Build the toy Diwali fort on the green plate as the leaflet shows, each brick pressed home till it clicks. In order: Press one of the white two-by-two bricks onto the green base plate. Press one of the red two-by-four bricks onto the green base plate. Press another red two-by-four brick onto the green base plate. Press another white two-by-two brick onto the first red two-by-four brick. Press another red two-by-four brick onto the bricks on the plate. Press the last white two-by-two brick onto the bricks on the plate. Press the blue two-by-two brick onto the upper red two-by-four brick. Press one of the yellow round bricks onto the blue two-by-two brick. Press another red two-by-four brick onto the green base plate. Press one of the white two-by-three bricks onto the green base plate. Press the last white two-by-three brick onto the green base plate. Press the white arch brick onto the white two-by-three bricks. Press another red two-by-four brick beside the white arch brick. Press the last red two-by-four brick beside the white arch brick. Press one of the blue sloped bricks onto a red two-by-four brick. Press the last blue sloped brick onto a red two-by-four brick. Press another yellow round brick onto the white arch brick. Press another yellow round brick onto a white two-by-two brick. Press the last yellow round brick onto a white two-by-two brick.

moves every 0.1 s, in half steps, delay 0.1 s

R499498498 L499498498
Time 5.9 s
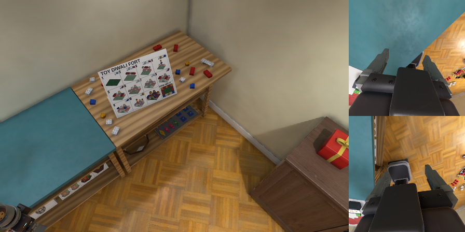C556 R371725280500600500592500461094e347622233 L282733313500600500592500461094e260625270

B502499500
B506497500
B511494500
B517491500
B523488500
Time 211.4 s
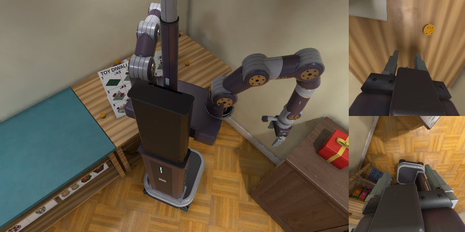C556 R633752388500600500496500400094e616627389 L496762551499600500458500591045e485654505

L609528510501512497500
L600532503501508497500
L582532497501506497500
L554530495
L526524494
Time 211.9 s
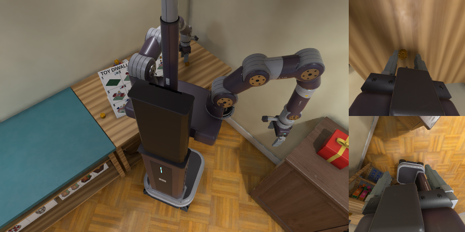C556 R633753388500600500496500400094e616627389 L524770553499600499466500594045e501671503

L509514496
hold
hold
hold
hold
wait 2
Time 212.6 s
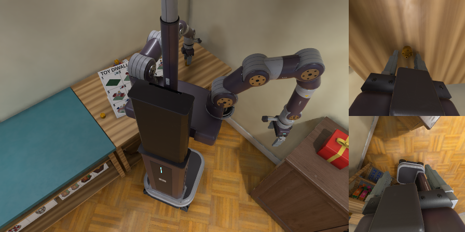C556 R633753388500600500496500400094e616627389 L528774552500600500466500594045e503675502

L496498500
hold
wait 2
L497510499
L496520500
L495526498500498500500
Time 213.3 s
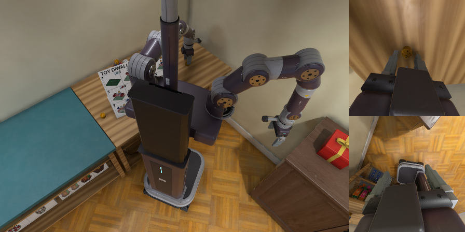C556 R633753388500600500496500400094e616627389 L528774552500600500466500594045e502676502

L496526500
L496518500
L496508500
L497502499
hold
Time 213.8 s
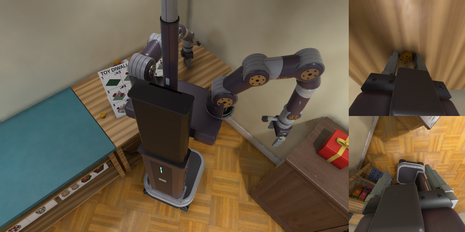C556 R633753388500600500496500400094e616627389 L527780552500600500465500594045e502682502

hold
L497498499500500500460
L497498499500500500460
L497498499502500499460
L500498500502500499490
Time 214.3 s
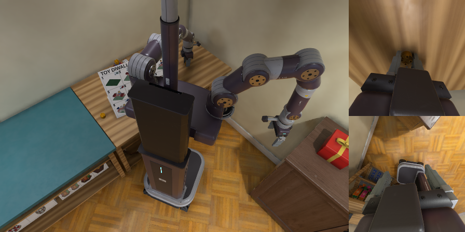C556 R633753388500600500496500400094e616627389 L527780552500600500465500594031e502682502

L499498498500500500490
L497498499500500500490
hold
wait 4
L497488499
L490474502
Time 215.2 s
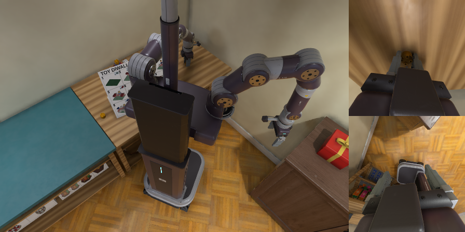C556 R633753388500600500496500400094e616627389 L527780552500600501466500594031e502681502

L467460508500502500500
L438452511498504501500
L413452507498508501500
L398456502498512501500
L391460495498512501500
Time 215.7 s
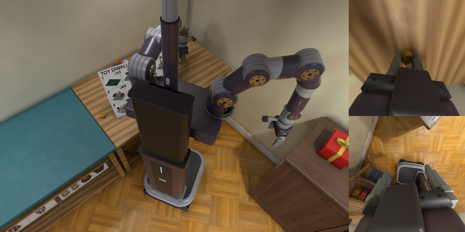C556 R633753388500600500496500400094e616627389 L515771555500600501469499595032e496668505

L391466488498512501500
L388470481500512500500
L386472477501512502500
L387478473499514503500
L388484470498514501500
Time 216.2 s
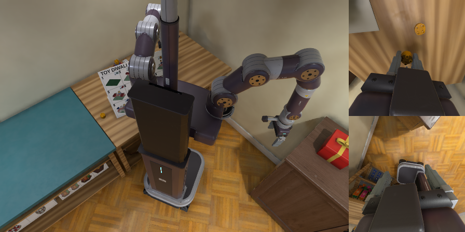C556 R633753388500600500496500400094e616628389 L486762552501600501479499598031e478652505

L391486467498512501500
L391486462499512503500
L391486460499512503500
L392488458498512501500
L392494451498514501500
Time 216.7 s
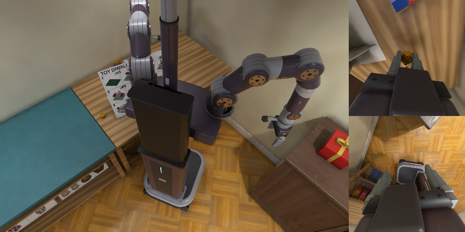C556 R633752388500600500496500400094e616628389 L457758543501600501491499600031e460644502

L390500448501514502500
L394508442501512502500
L403516436498512501500
L421528438498510501500
L440536448499506503500
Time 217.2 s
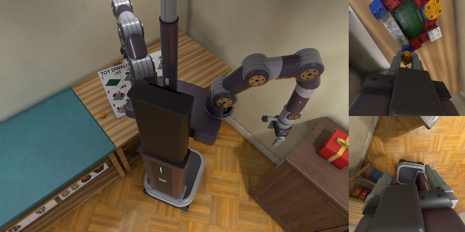C556 R633752388500600500496500400094e616628389 L429759529501600500503499600031e441642496

L463534465
L485528482
L495516493
hold
hold
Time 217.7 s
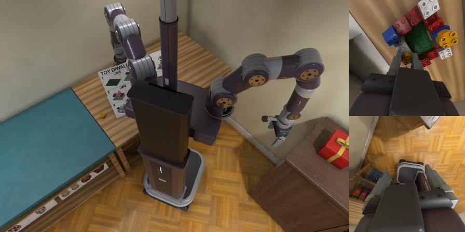C556 R632752388500600500496500400094e616628389 L420767521500600500506500600031e434647494

hold
hold
hold
L502500499
hold
hold
L499498498
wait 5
L499502498
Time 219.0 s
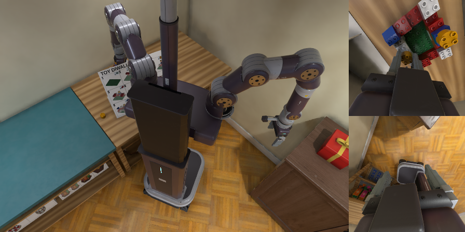C556 R632752388500600500496500400094e616628389 L420767521500600500506500600031e434647494

L497504499500502500500
L498504501
L498506501
L499508498
L499510498
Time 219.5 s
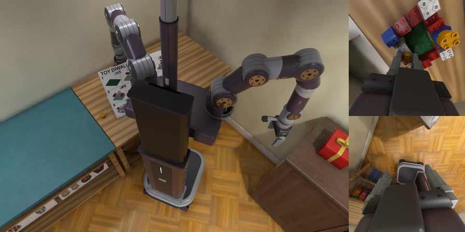C556 R632752388500600500496500400094e616628389 L420768521500600500507500600031e434648494

L499514498
L499518498
hold
hold
hold
L499506498
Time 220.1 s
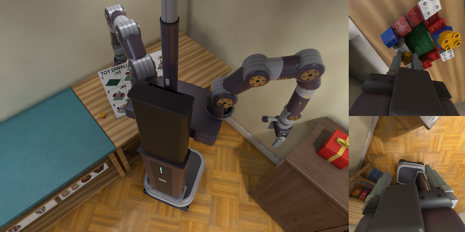C556 R633753388500600500496500400094e616628389 L420769521500600500506500600031e434650495

L499502498500500500515
L499500498500500500511
hold
hold
hold
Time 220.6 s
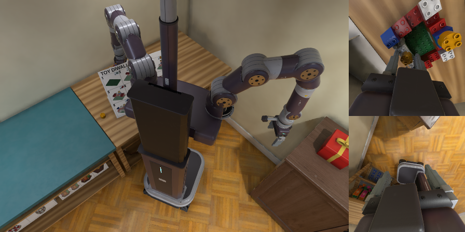C556 R632752388500600500496500400094e616628390 L420769521500600500506500600042e434649494

hold
hold
L500486500
L500468500
L508446503500502500500
L521432511500506500504
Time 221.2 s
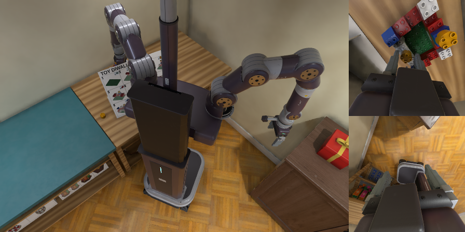C556 R632752388500600500496500400094e616627390 L420766522500600500506500600042e435647494

L551444532500520500500
L578470554499536498500
L591496566499544498500
L597512568499546498500
L594524562499546498500
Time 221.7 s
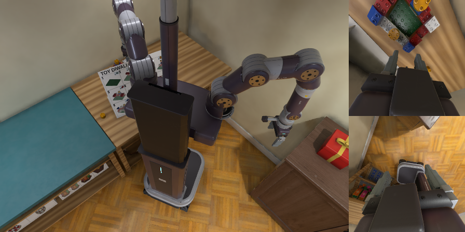C556 R633752388500600500496500400094e616627389 L435755532500600500529500596046e447639496

L594530561502548499500
L592536561502548499500
L589542560501546497500
L581548555501540497500
L569548546502534499500
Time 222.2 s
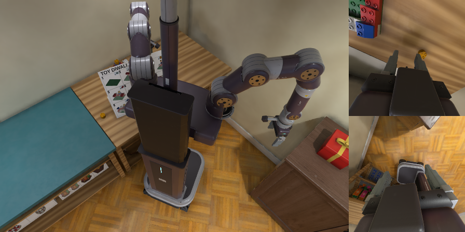C556 R633752388500600500496500400094e616627390 L460764548500600499567501574046e463653505

L549538533502522499500
L526526518502510499500
L509512507
hold
L500500500
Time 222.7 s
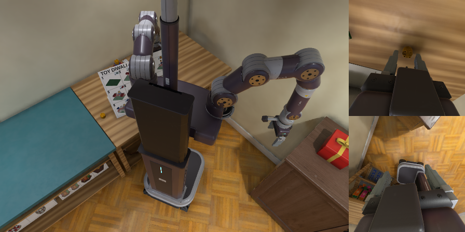C556 R633752388500600500496500400094e616627389 L472773556499600499578501562046e470665509

hold
hold
L499498498
L499498498
hold
L499500498
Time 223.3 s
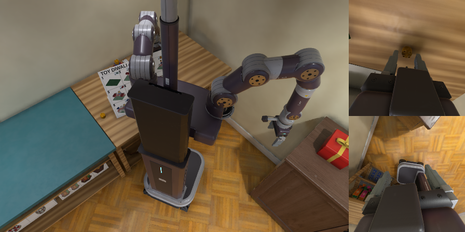C556 R633752388500600500496500400094e616627389 L472773556500600500578500562046e470665509

L501510497
L503522497502498499500
L501526497
L499526498
L497518499
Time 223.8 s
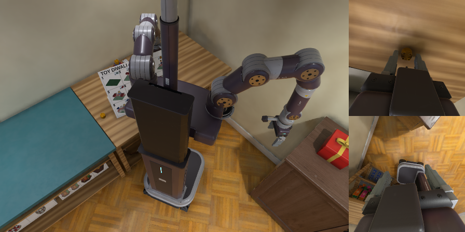C556 R633752388500600500496500400094e616627389 L472778556500600500578500563046e470668509

L497510499
hold
hold
L500498500500500500460
L500498500500500500460
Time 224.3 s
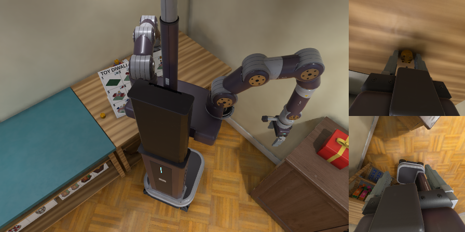C556 R633752388500600500496500400094e616627389 L472780556500600500578500563045e470671509

L499498498500500500469
hold
hold
hold
L496488500
L489476498
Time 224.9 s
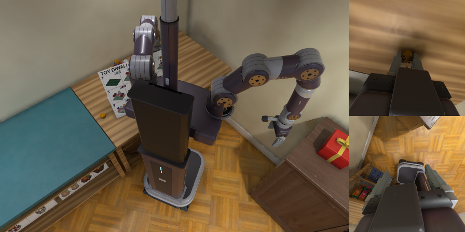C556 R633752388500600500496500400094e616627389 L472780556500600500578500563030e470671509

L466462494
L440452489499498498500
L414454488
L399464487498498501500
L390472486498496501500
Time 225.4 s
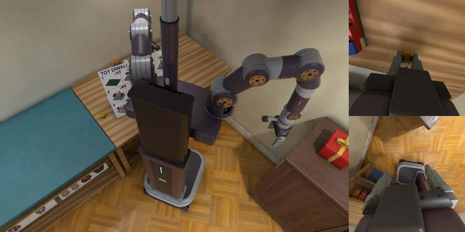C556 R633753388500600500496500400094e616628389 L458769554501600501577499563030e463661508

L385476486
L387484483499498503500
L390490486499498503500
L396496486
L410502487500498500500
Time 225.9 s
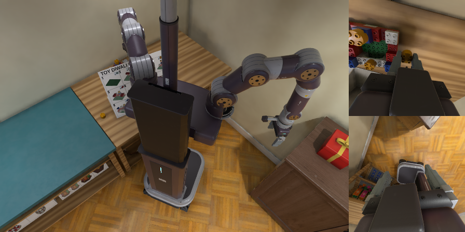C556 R633752388500600500496500400094e616628389 L428765551501600500576500565030e445659505

L438508489
L466508494501498502500
L486506497
hold
hold
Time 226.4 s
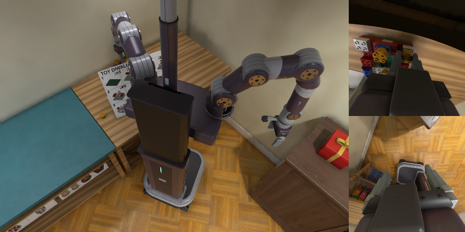C556 R632752388500600500496500400094e616628389 L416767550500600500575500566030e437663503

hold
hold
L499498498
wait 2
L502500499
L502502499500502500500
L502502499
L499504498
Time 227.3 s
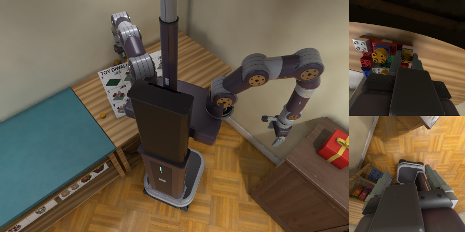C556 R632752388500600500496500400094e616628389 L417767550500600500575500566030e437663503

L499508498
L499510498
L500514500
L500518500
hold
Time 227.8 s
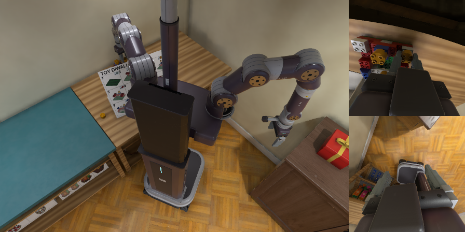C556 R633753388500600500496500400094e616628389 L417769550500600500575500566030e437665503

hold
L499506498
L499502498500500500515
L501500497500500500510
hold
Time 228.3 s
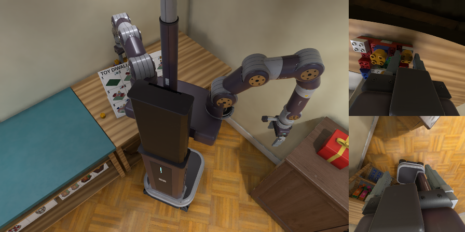C556 R633752388500600500496500400094e616628389 L417769550500600500575500566045e437665503

hold
hold
hold
hold
L498486501
L498470501
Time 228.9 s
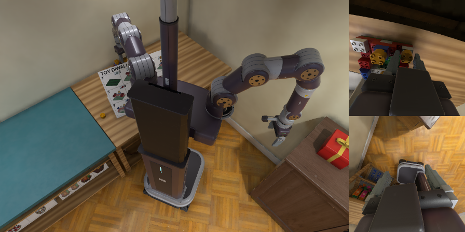C556 R632752388500600500496500400094e616627390 L417769550500600500575500566040e437665503

L499454498
L497446493
L487452473500504500500
L476468449500510500506
L456482425499522498500
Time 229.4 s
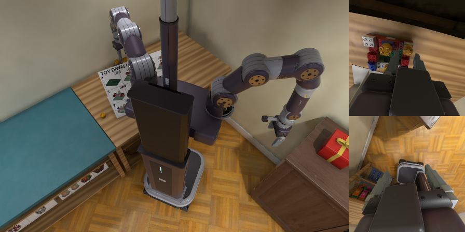C556 R633752388500600500496500400094e616628390 L416759549500600500576500565040e437654501

L440490410499534498500
L430496405498540501500
L423502405498542501500
Re498500501 L421504406498544501500e442486456
L420504408498544501500
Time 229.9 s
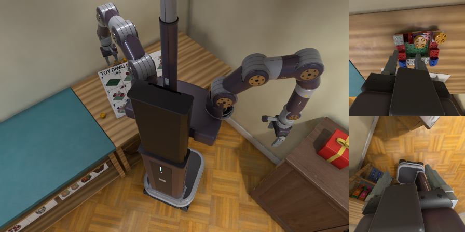C556 R632752388500600500496500400094e616628389 L400756525500600501592499539046e425645489

L421506410498542501500
L426508408498542501500
L433508402499544503500
L441510396501544502500
L455512389500544500500
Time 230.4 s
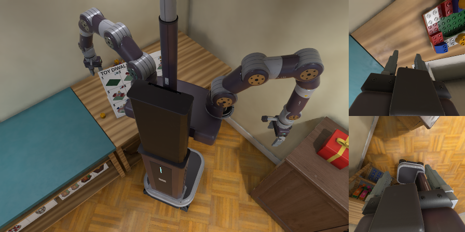C556 R632752388500600500496500400094e615628390 L379758501501600500600499500046e411644476

L471512385498544501500
L489514387499544503500
L512518386499544503500
L531518390498542501500
L547520392498542501500
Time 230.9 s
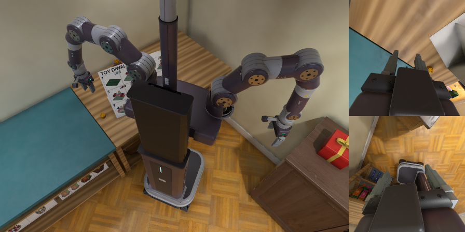C556 R632752388500600500496500400094e615628390 L373762471500600501591500459046e403643458

L558524399498544501500
L561526408498542501500
L561528419498534501500
L558530433498524501500
L543528456
